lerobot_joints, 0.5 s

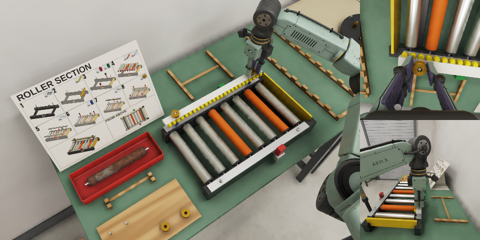R joints 62 104 -74 91 104 -105 -155, 730 -131 988, 0 0 -100, -14 99 0, 26. Torso joints 618. Base. Camera 236 486 1815, 46 -29 -84, -55 -84 -2
{"j1.pos": 61.5, "j2.pos": 103.6, "j3.pos": -74.1, "j4.pos": 90.6, "j5.pos": 104.2, "j6.pos": -105.4, "j7.pos": -155.3, "grip.pos": 21, "t1.pos": 617.8, "forward.pos": 0.0, "left.pos": 0.0, "turn_left.pos": 0.0}

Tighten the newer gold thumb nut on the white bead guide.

{"j1.pos": 62.6, "j2.pos": 107.6, "j3.pos": -78.2, "j4.pos": 90.7, "j5.pos": 108.1, "j6.pos": -101.0, "j7.pos": -103.1, "grip.pos": 13, "t1.pos": 620.1, "forward.pos": 0.0, "left.pos": -0.1, "turn_left.pos": 0.0}
